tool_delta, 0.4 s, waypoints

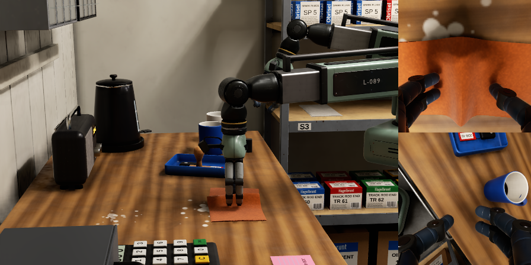R 195 327 1797, -40 91 -9, -84 -33 43, 28, tips 0 -23 146, 12 22 147, -12 22 147. L 77 459 1355, 0 100 -2, 5 2 100, 65, tips 0 41 145, 12 -41 147, -12 -40 147. Camera 1365, 0 22 97, 100 1 0

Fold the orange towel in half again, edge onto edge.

R500500500t500500500i500500500m500501500 L500500508500500500498t500500500i500502500m500501500
